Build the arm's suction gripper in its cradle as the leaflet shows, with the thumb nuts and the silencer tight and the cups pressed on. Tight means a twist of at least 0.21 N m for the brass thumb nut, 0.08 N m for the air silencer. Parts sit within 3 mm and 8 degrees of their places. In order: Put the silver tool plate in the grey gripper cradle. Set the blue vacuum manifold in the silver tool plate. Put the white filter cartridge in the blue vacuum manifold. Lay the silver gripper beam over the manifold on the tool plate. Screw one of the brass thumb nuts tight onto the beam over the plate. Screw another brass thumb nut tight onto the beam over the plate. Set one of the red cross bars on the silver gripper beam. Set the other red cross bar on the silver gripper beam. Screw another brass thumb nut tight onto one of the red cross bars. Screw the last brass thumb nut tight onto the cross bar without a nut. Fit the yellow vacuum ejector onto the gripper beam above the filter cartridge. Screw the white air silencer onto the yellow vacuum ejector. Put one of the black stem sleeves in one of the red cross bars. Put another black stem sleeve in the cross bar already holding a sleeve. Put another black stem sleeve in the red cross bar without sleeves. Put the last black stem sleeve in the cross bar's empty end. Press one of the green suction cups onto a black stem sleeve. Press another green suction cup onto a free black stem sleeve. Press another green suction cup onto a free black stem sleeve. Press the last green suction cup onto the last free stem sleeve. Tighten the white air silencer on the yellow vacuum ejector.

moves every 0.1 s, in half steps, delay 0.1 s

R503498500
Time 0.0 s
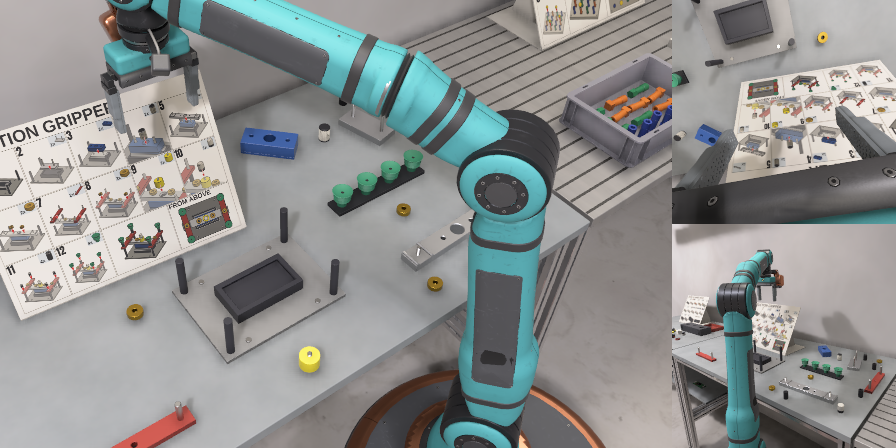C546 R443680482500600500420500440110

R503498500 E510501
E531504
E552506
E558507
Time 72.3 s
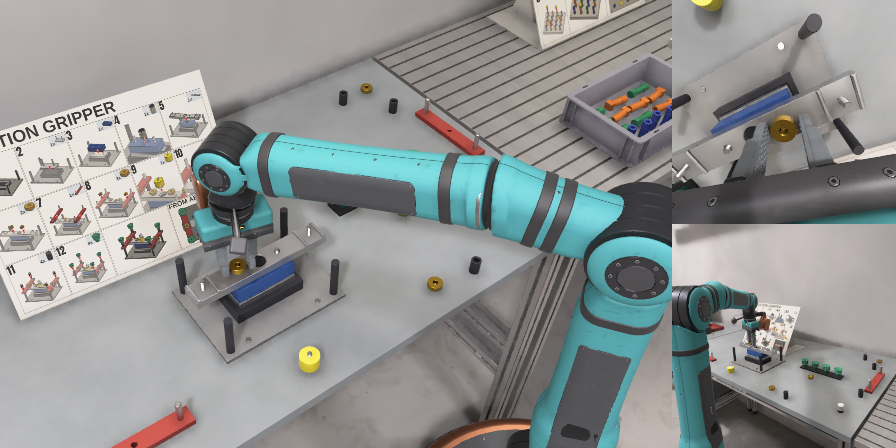C546 R473734453501600500418501443034

R503496500499362502500
R503498500498362501500
R503498501500364500500
R502498499500364500500
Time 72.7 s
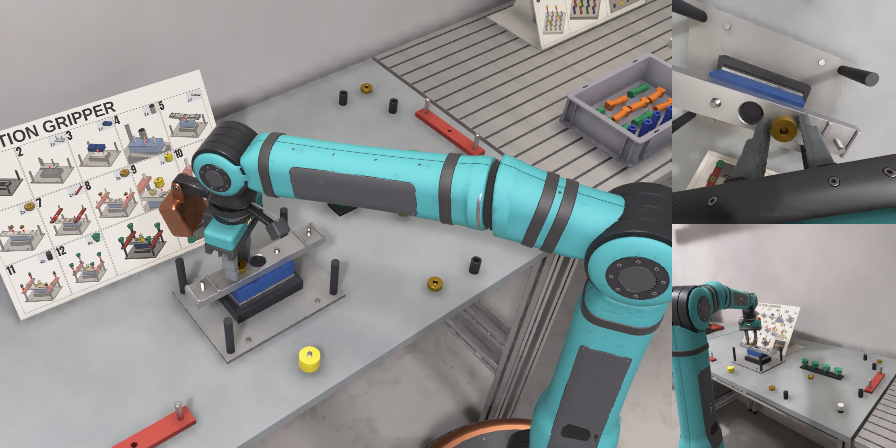C546 R473734453501600500474500403034

R502498500500364500500
R502498500500362500500
R502498501500362500500
R503496499500362500500
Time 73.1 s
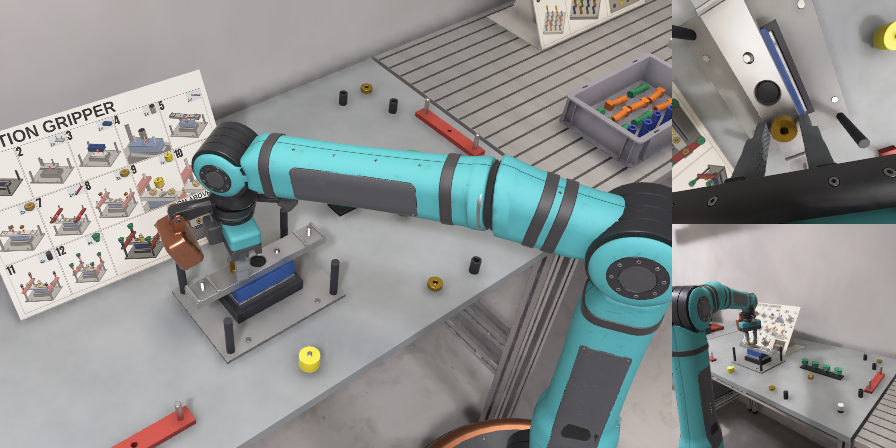C546 R473734454500600501559500419034

R503496500500362500500
R504496499500362500500
R502498499500364500500
R502498500500388500500
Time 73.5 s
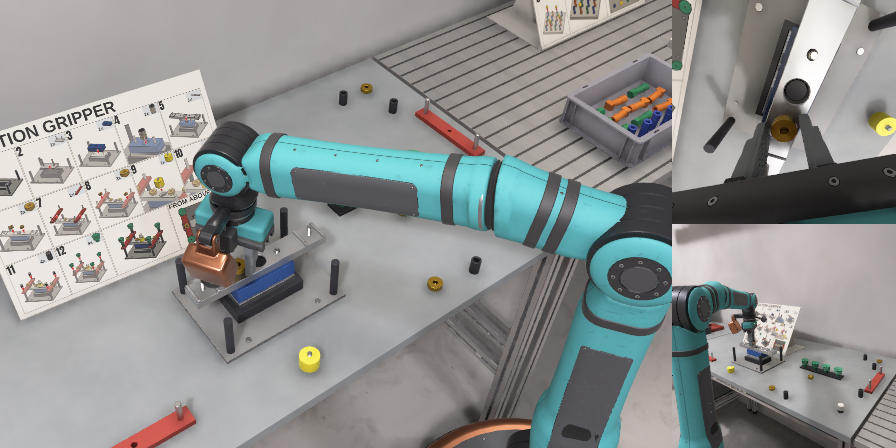C546 R473734454500600501597501476034

R502498500500428500500
hold
hold
hold
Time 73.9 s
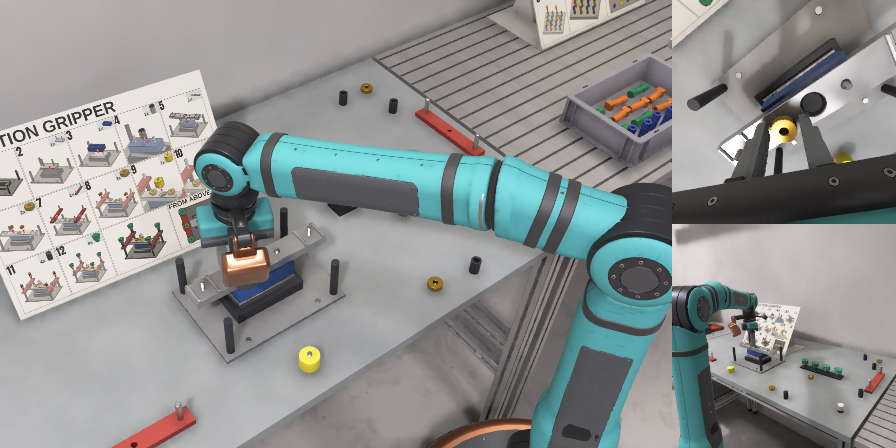C546 R473734454499600500596501526034

hold
R502498499500502500481
hold
hold
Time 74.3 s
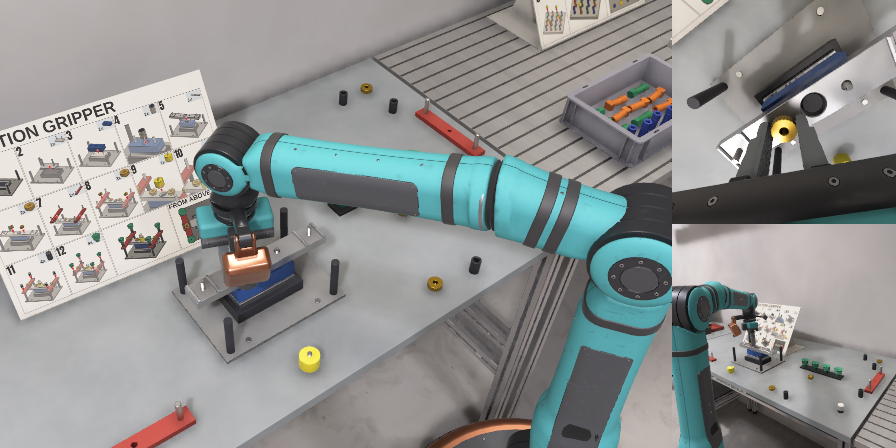C546 R473734453499600500597500526027

hold
R502498499500524500500
R502498499500566500500
R502498499500604500500
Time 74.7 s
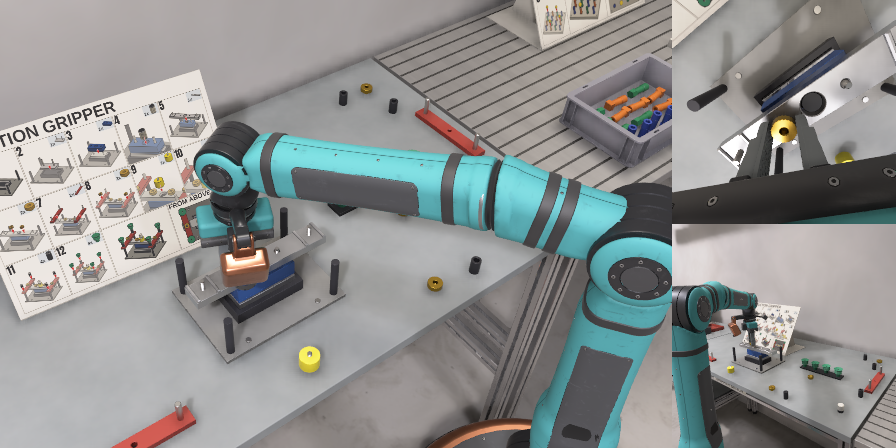C546 R473734453499600500598500520027

R502498500500626500500
R502498500498634500500
R502498500498636500500
R502498499498638501500
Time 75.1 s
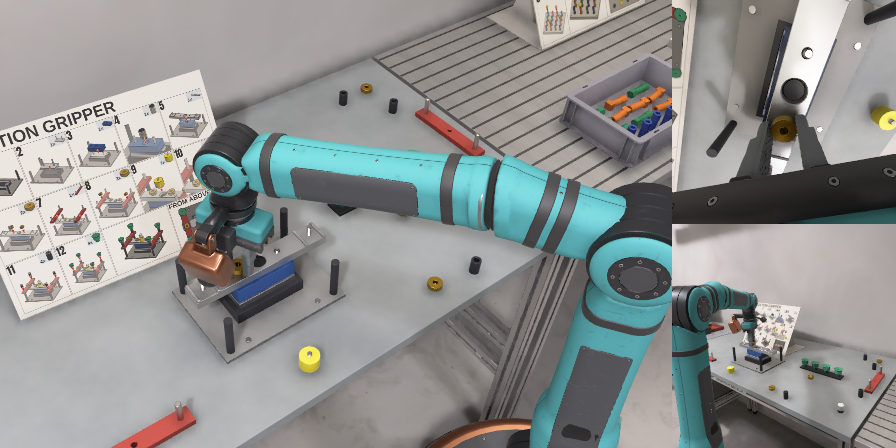C546 R473734454500600500582500443027

R502498499500638500500
R503498500500638500500
R503498499500638500500
R503498499500638500500
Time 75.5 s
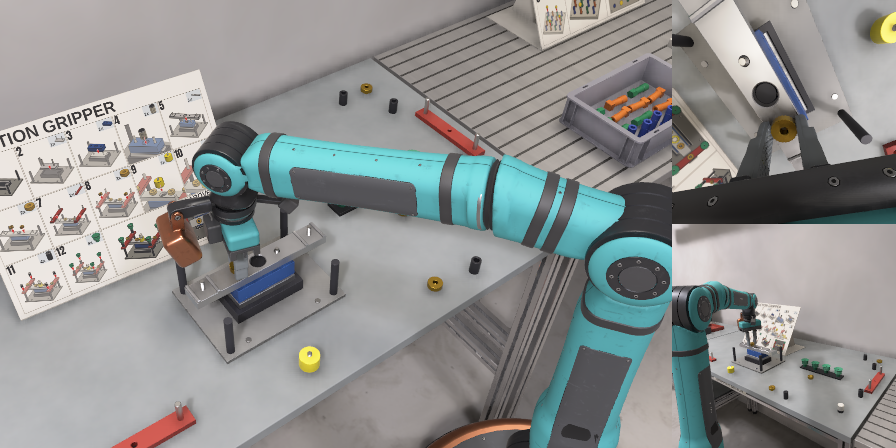C546 R473734453501600500517500401027

R502498498500638500500
R502498500500636500500
R502498500500636500500
R502498499500636500500
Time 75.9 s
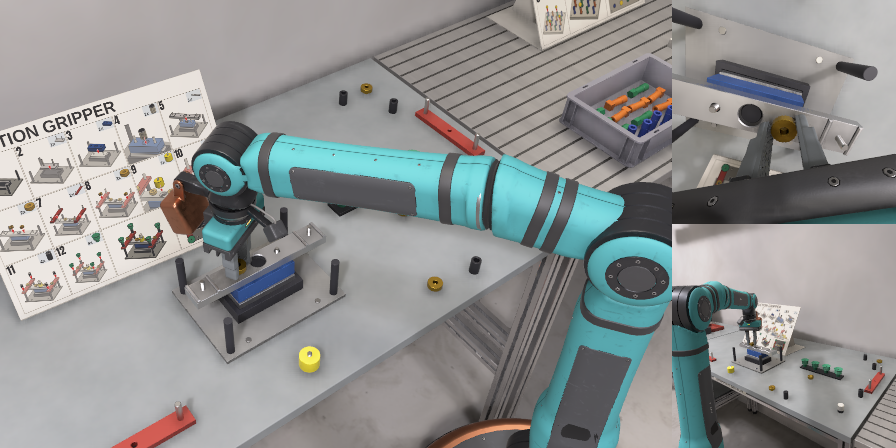C546 R473734453501600500442500419027

R503498500500638500500
R503498500500638500500
R503498499500638500500
R503498499500638500500
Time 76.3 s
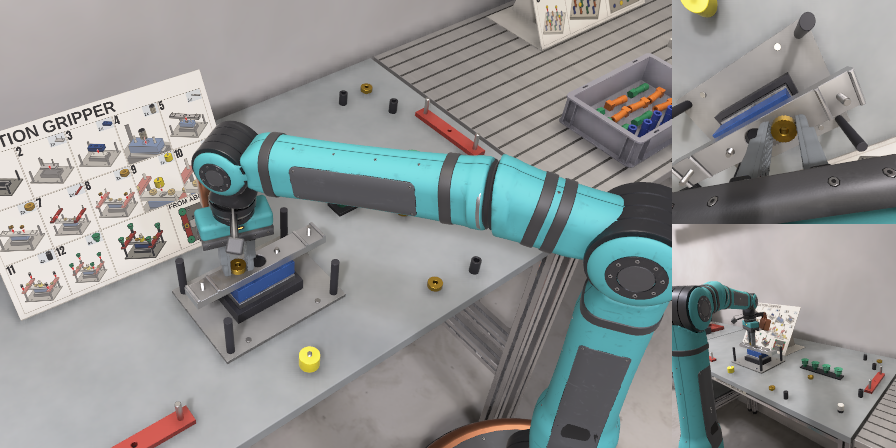C546 R473734453501600499401501485027

R502498500500638500500
R502498500500638500500
R502498500500636500500
R503498501500636500500
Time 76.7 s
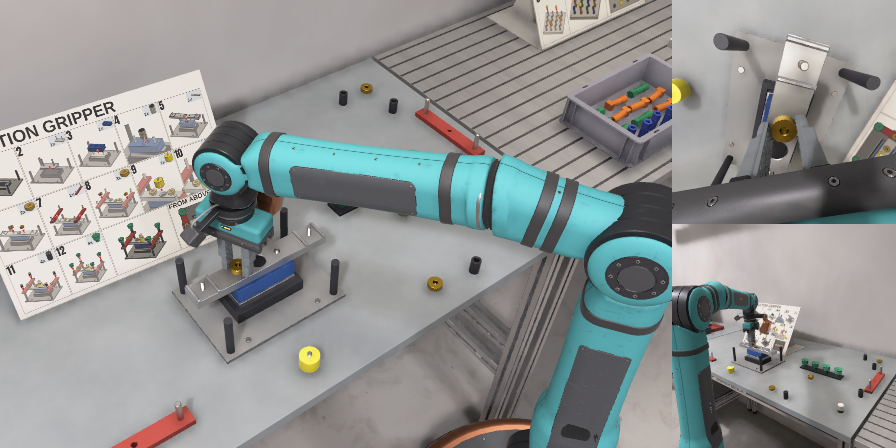C546 R473735453500600499420501560027

R503498500500636500500
R503498500500638500500
R503498499500638500500
R503498499500614500500
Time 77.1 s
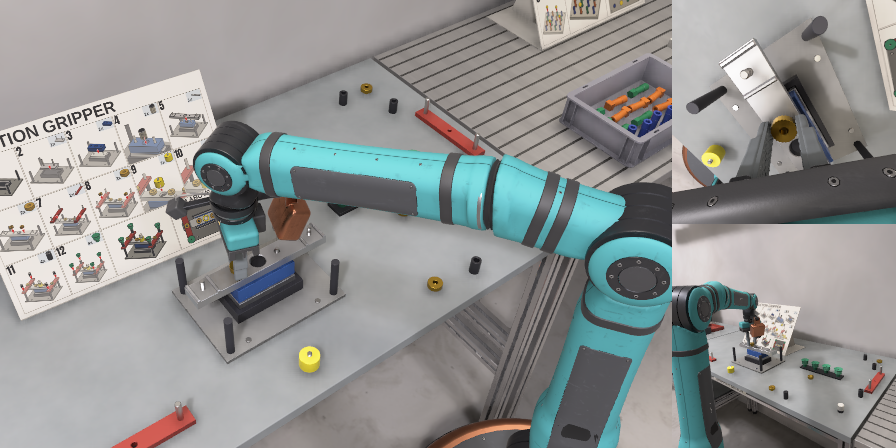C546 R473735453500600499477500597027

R502498500500572500500
hold
hold
hold
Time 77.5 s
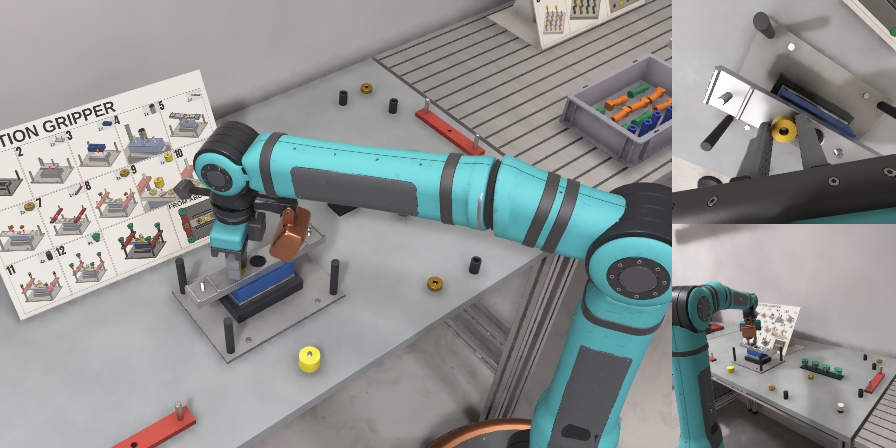C546 R473735453500600500518500598027

hold
R504498499500500500510
R504498499500500500507
R504498499500492500500
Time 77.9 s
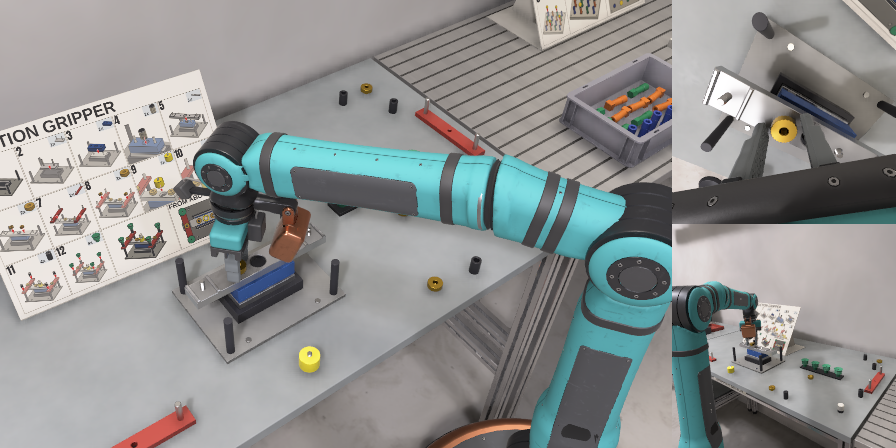C546 R473735453500600500518500598034

R502496500500456500500
R502496500500414500500
R502496500500382500500
R502498498500368500500
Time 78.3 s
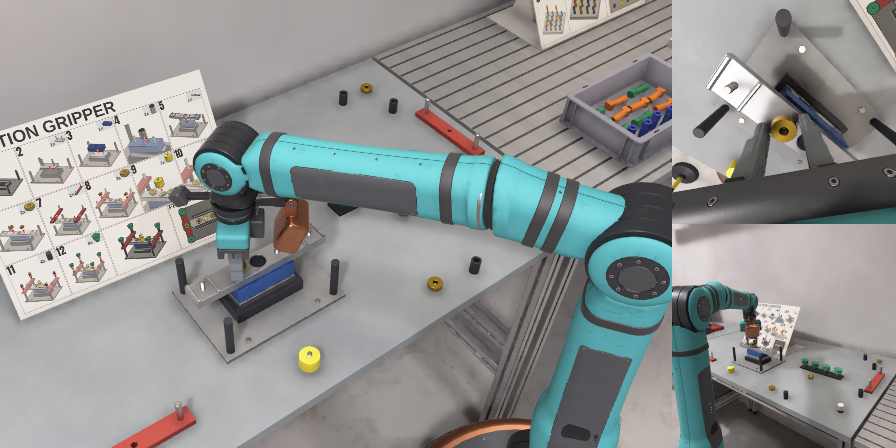C546 R473735453500600499489501599034

R502498498502364500500
R503498499502362501500
R503496499502362501500
R503496500500364500500
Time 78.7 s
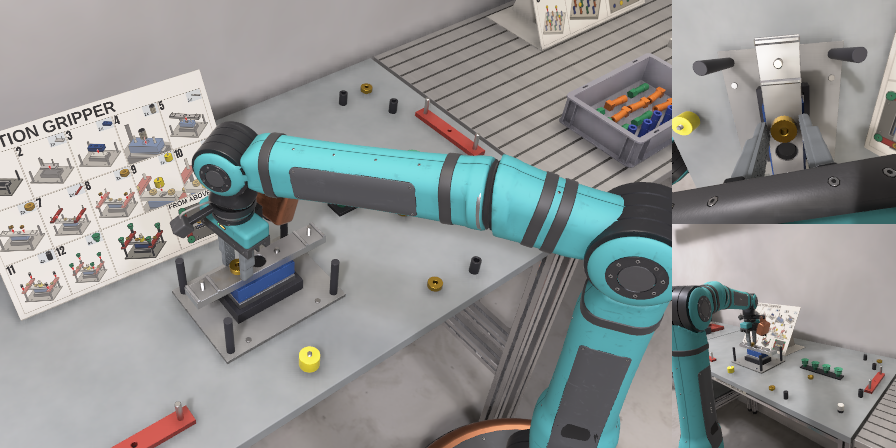C546 R473735453500600500422500563034

R503498501500364500500
R504498500500364500500
R504498499500362500500
R504496498500362502500
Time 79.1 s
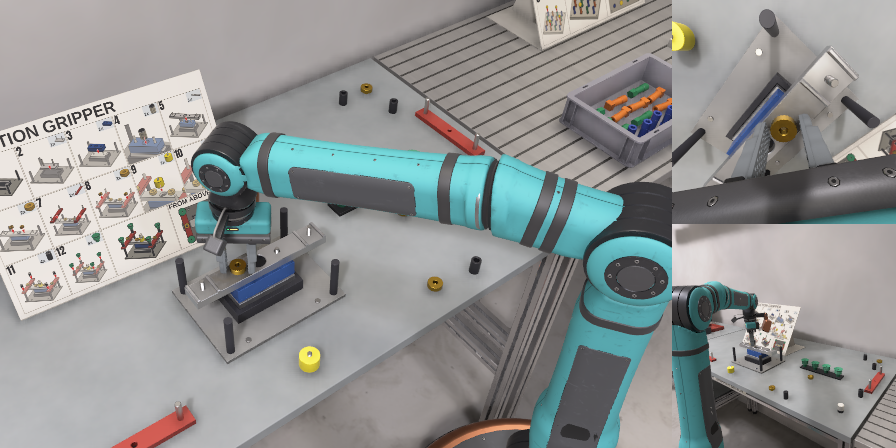C546 R473735453501600500402501479034

R502496498500362502500
R502498501499364502500
R502498501500364500500
R503498500500364500500
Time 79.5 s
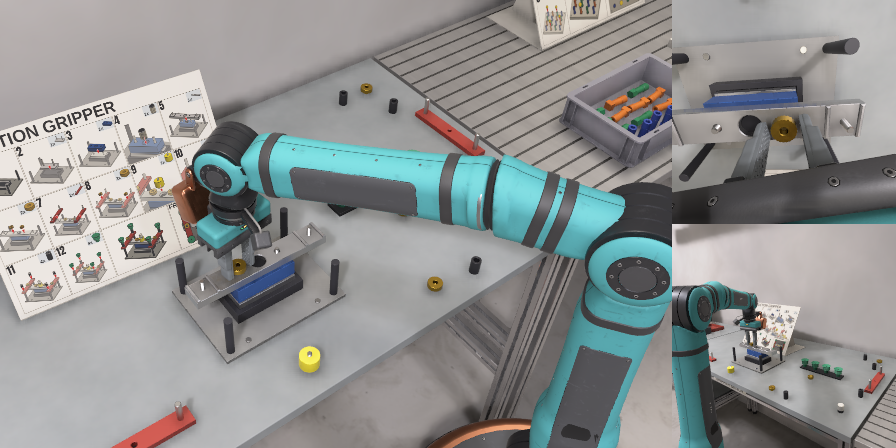C546 R473735453500600500438500421034

R503496501500362500500
R504496499500362500500
R502498500500362500500
R502498500500364500500
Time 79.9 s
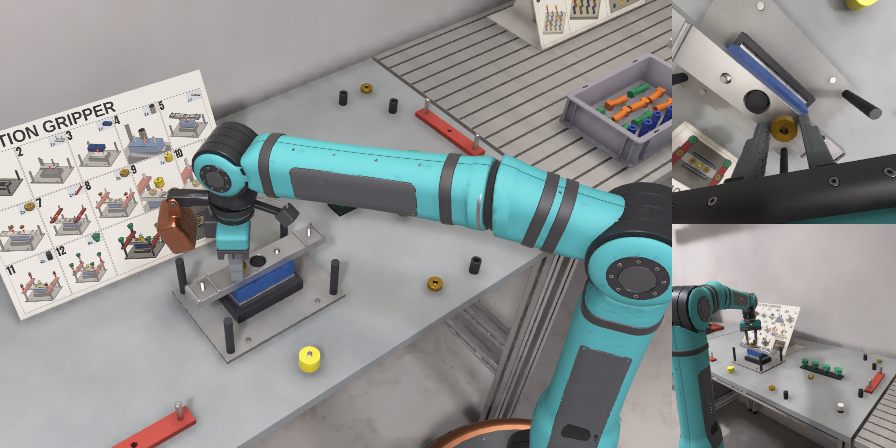C546 R473734453500600501523500403034

R502498500500364500500
R503498499500364500500
R503498500500362500500
R503498500500362500500
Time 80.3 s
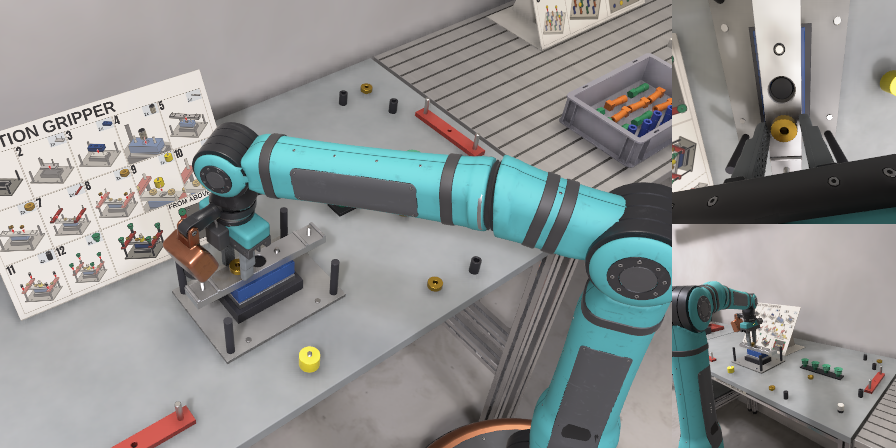C546 R473735453500600501585501448034

R503496501500362500500
R502496499500370500500
R502496500500408500500
R502498500500450500500
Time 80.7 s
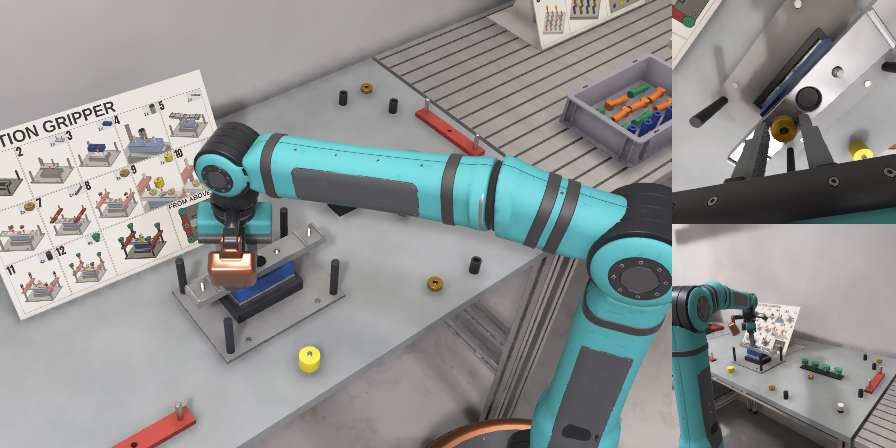C546 R473734453499600500598501518034

hold
hold
hold
R502496499500500500481
hold
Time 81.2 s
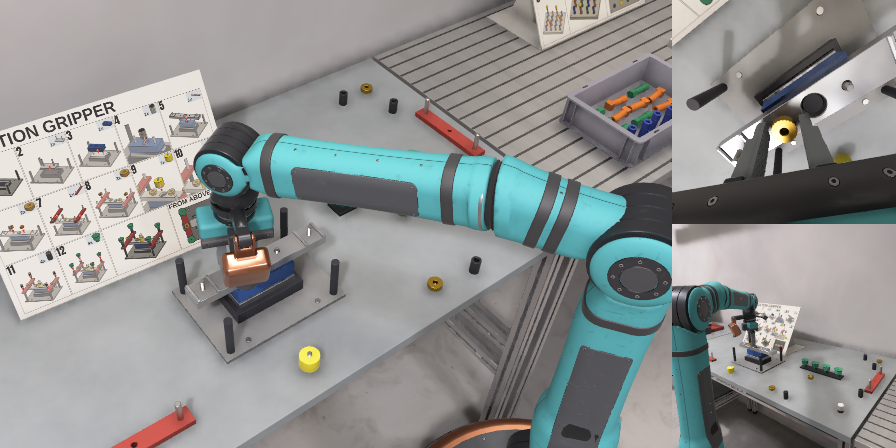C546 R473735454499600500597501526034

hold
hold
R502498499500508500500
R502498499500544500500
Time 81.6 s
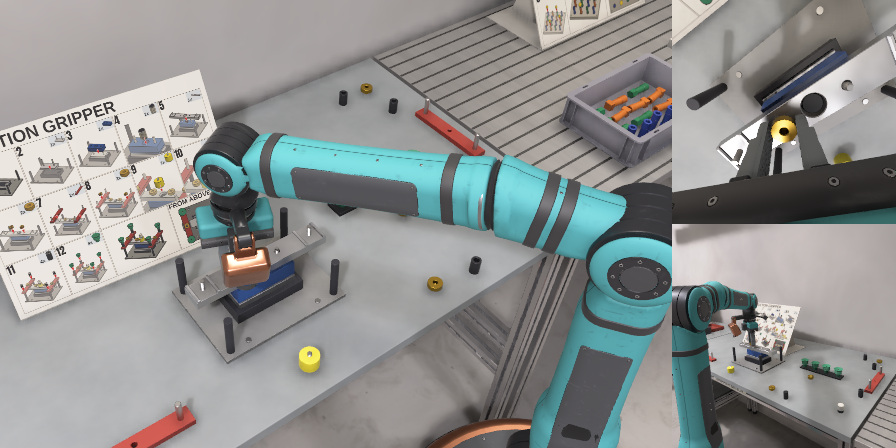C546 R473735454499600500597500526027

R502498499500586500500
R504498499500620500500
R504498500500632500500
R504498499500636500500
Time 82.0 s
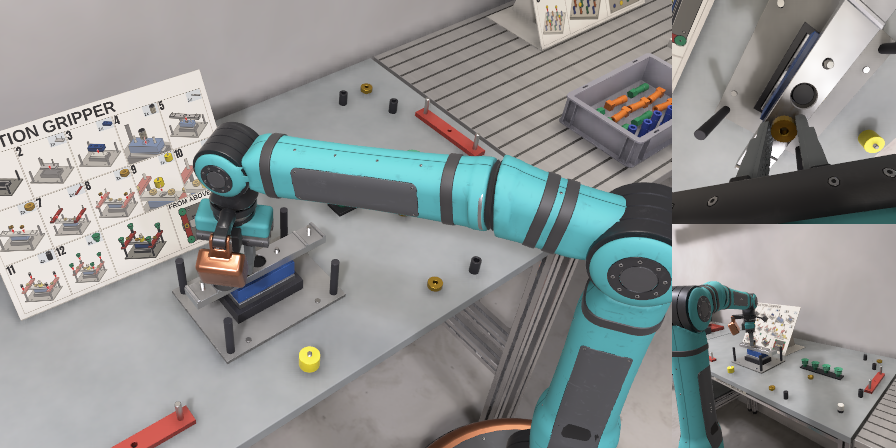C546 R473735454500600501597500478027

R504498499500636500500
R502498499500638500500
R503498500498638501500
R503498500499638502500
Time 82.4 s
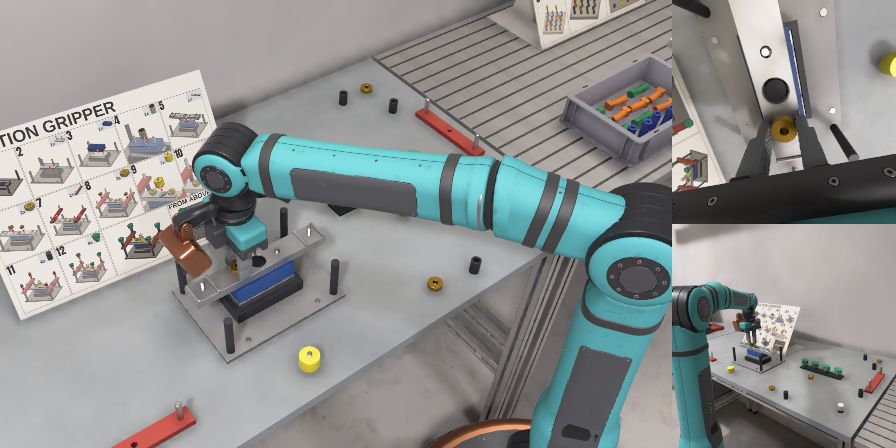C546 R473735453500600501553500415027

R503498499499636502500
R502498499500636500500
R502498500500636500500
R502498500500638500500
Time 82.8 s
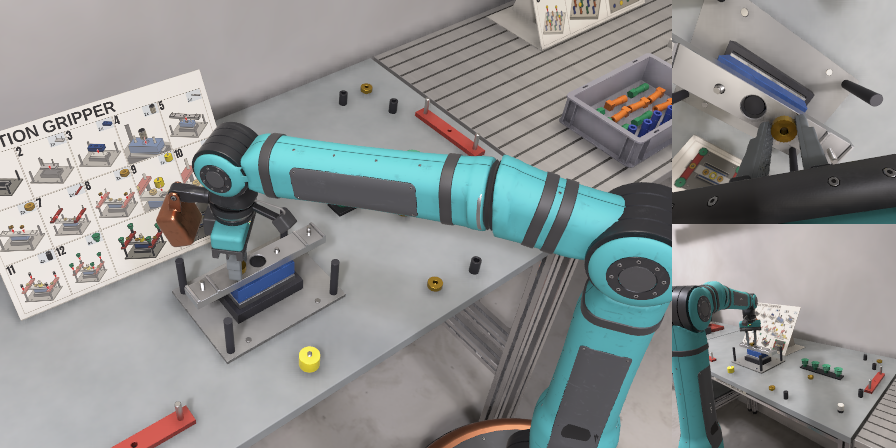C546 R473735453501600500468500405027

R502498499500638500500
R503498501500638500500
R503498500500636500500
R503498500500636500500
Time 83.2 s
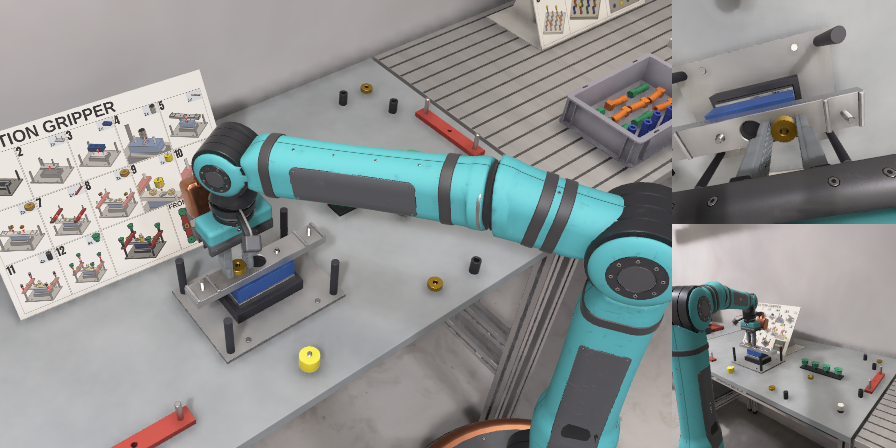C546 R473735453501600500410500457027

R503498499500638500500
R502498500500638500500
R504498500500638500500
R504498499500636500500
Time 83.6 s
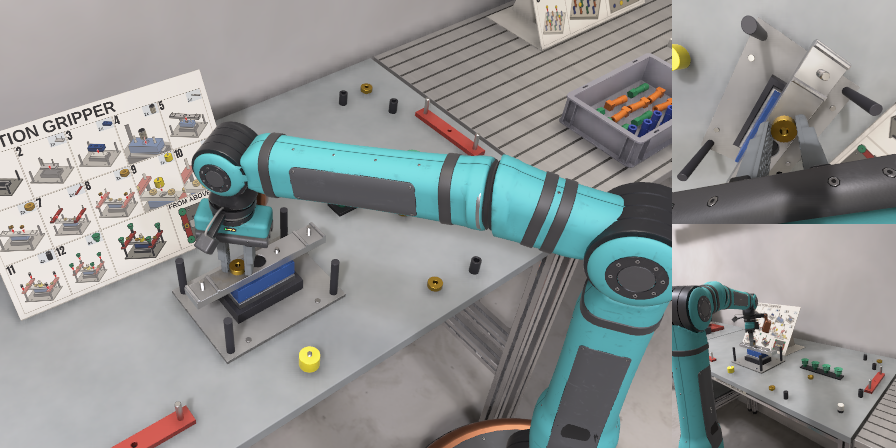C546 R473735453500600500406501534027

R504498501500636500500
R503498501500638500500
R503498500500638500500
R503498500500638500500
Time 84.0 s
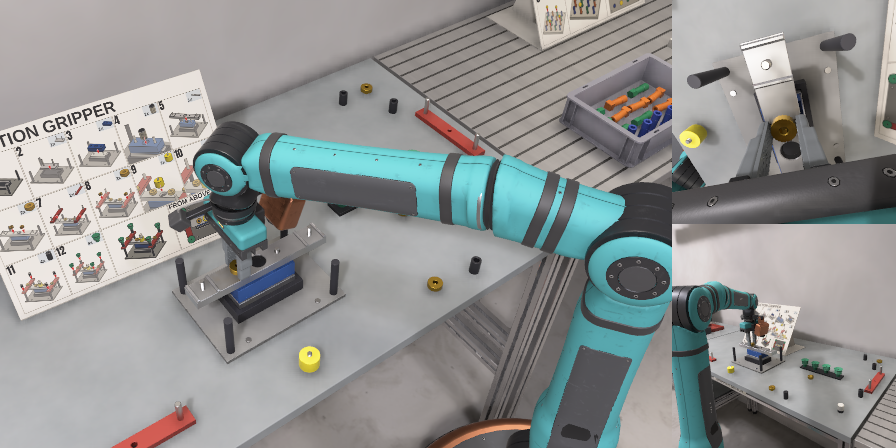C546 R473735454500600500458500591027

R503498499500630500500
R502498499500596500500
hold
hold
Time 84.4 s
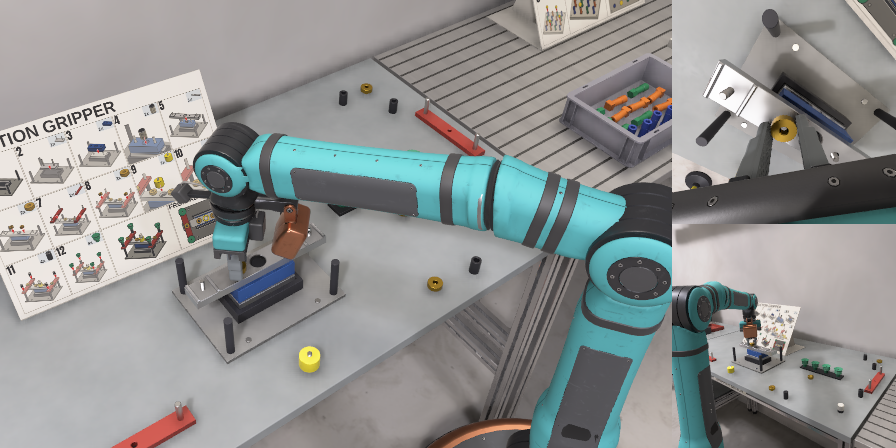C546 R473735453500600500515500599027

hold
hold
hold
R502498500498502500511
hold
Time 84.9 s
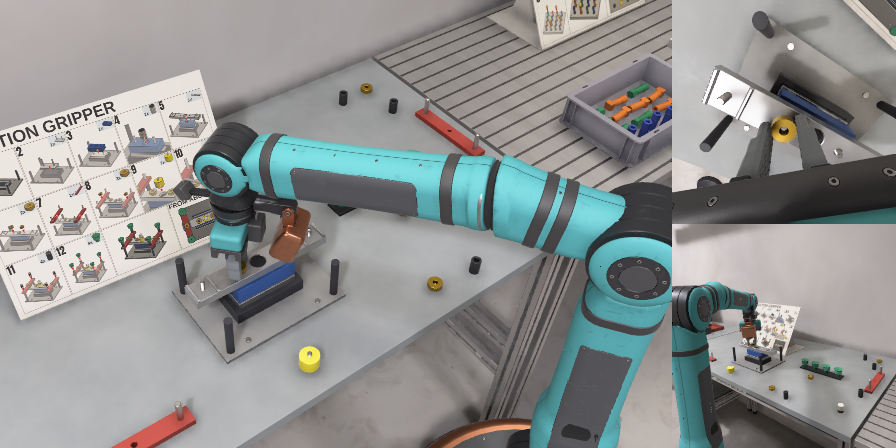C546 R473735453500600500517500598028

hold
hold
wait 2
R504472501
R511452504500496500500
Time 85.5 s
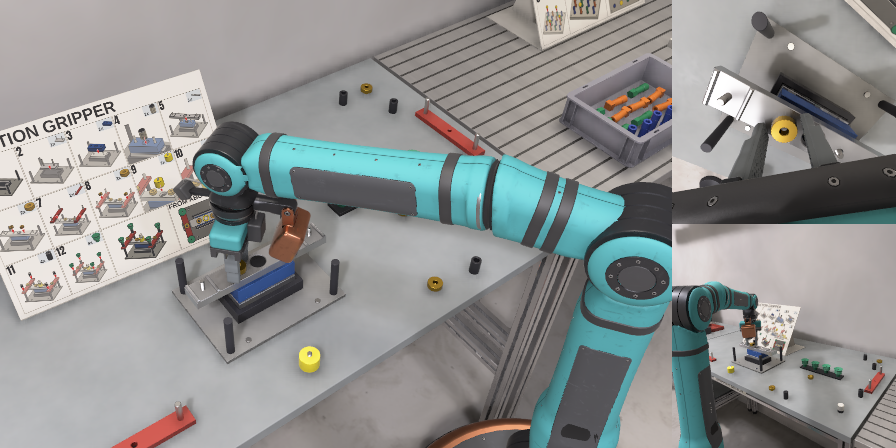C546 R473735453500600499518501598038

R530446521502484502500
R554458539500470502500
R571474554500458500500
R579484560500454500500
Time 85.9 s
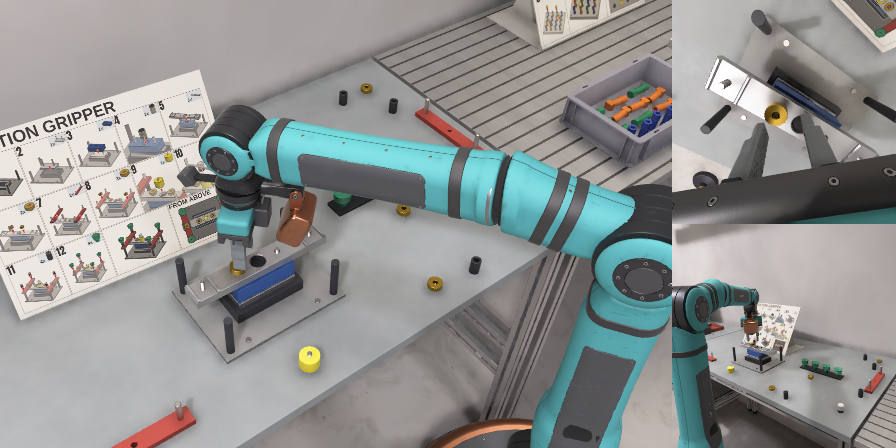C546 R478728457499600499508501600038

R581490560502452500500
R583494562502452500500
R583494560502452500500
R583496562500452498500
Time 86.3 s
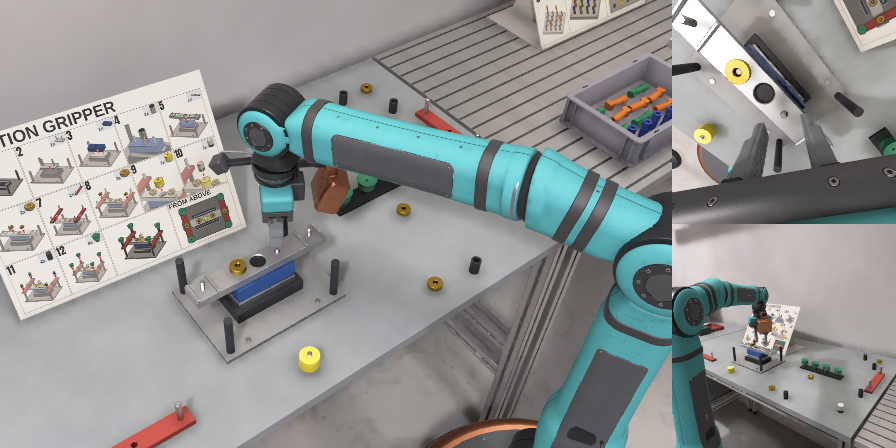C546 R491726467499600499480501598038

R582500561500454498500
R582508561503454499500
R580520559502454501500
R580528559502454501500
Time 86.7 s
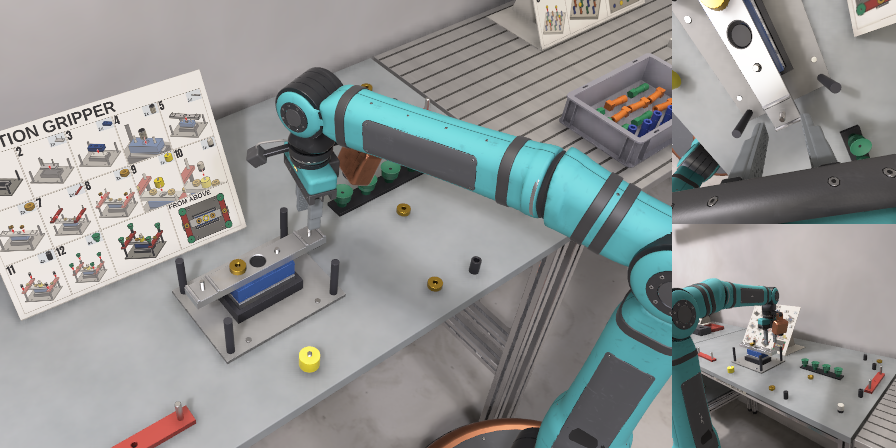C546 R504727478500600499455501589038

R579534560501454498500
R578538560501454498500
R578538560501454498500
R579540559503454500500
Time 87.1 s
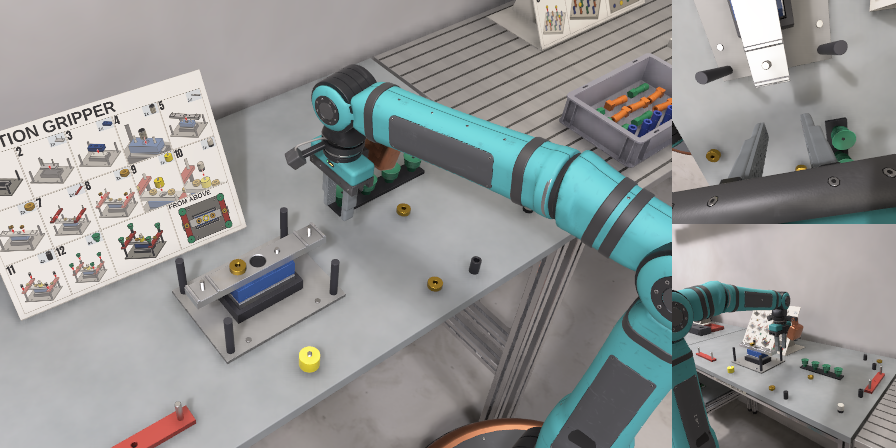C546 R515732486500600499435501576038

R580538558503454500500
R579540558503454500506
R579538558502456499500
R577540559502456499500
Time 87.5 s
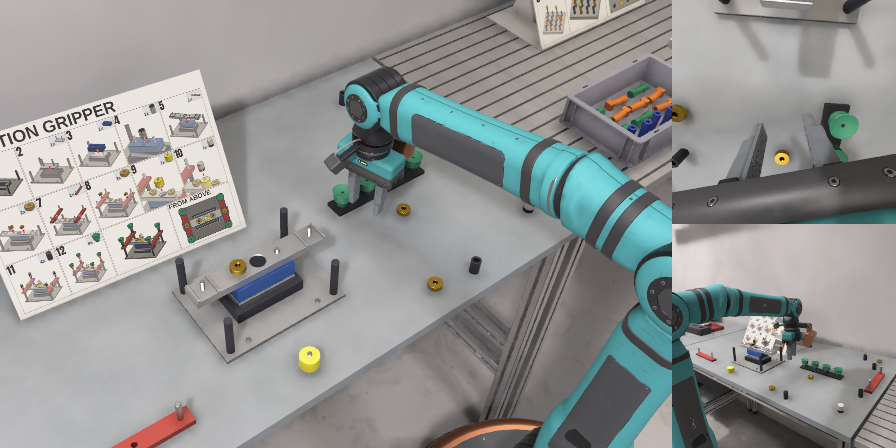C546 R528738496499600499417500556044

R577540559502454499500
R577538557502456499500
R564532548502462499500
R551524537502472499500
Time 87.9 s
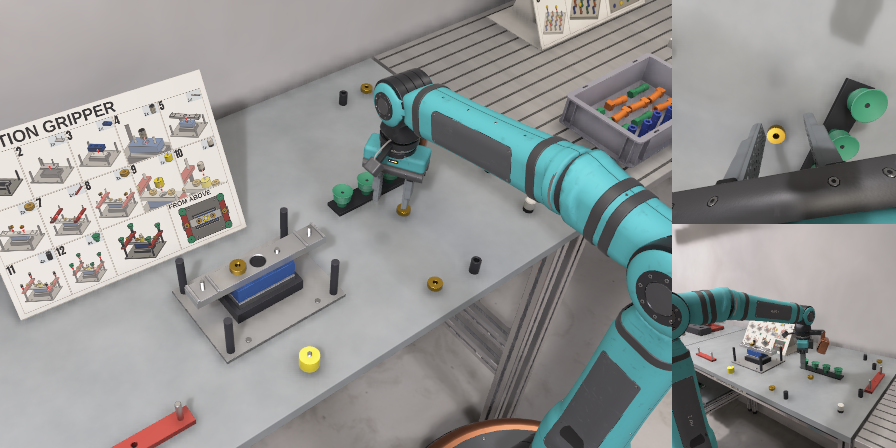C546 R542746507500600499405500531044

R530512523502482499500
hold
R504500501
hold
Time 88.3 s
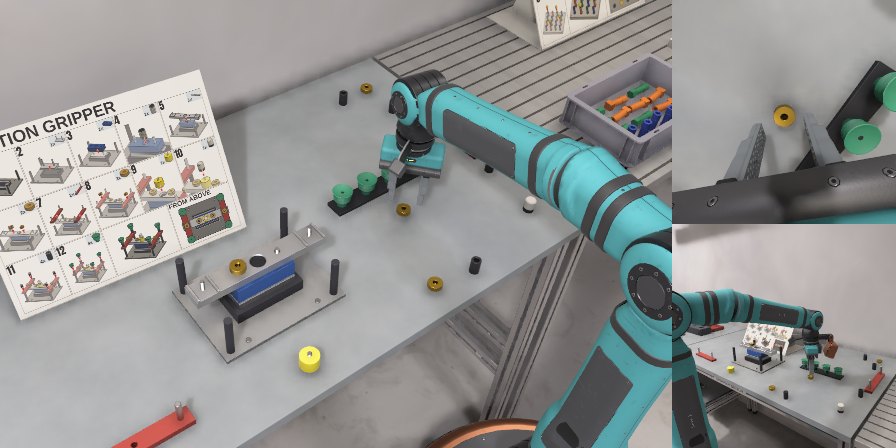C546 R547748511500600500402500521044

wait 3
R500498498
hold
hold
R500516498
R498532498
